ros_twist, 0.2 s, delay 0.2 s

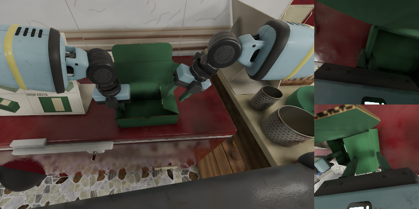R 491 -117 95, 11 46 -88, -3 -89 -46, 57. L 501 97 38, 7 1 -100, -5 -100 -1, 9. Base. Head -8 52. Camera 206 -11 425, 61 -9 -79, -14 -99 0

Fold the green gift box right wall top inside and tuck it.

right_twist: {linear: {x: 0.000, y: 0.000, z: 0.000}, angular: {x: 0.00, y: 0.00, z: 0.00}}
right_gripper: {position: 0.057}
left_twist: {linear: {x: 0.000, y: 0.000, z: 0.000}, angular: {x: 0.00, y: 0.00, z: 0.00}}
left_gripper: {position: 0.005}
cmd_vel: {linear: {x: 0.000, y: 0.000}, angular: {z: 0.00}}
head: {pan: 0.00, tilt: 0.00}
